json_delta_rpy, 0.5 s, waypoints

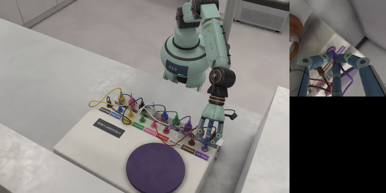R 666 383 153, 63 13 -76, 75 15 65, 10, tips 0 -20 147, 9 2 144, -9 2 144. Base. Camera 1347 487 1027, -62 -35 -70, -49 87 1

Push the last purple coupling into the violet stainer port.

{"arm": {"position": {"x": 3.1, "y": 1.3, "z": -4.0}, "rotation": {"roll": -0.1, "pitch": 0.1, "yaw": 0.0}, "grip": 0.00, "thumb": {"thumb_x": 0.0, "thumb_y": -1.4, "thumb_z": 0.0}, "index": {"index_x": -11.9, "index_y": -2.2, "index_z": -5.9}, "middle": {"middle_x": 11.4, "middle_y": -2.8, "middle_z": -6.1}}}
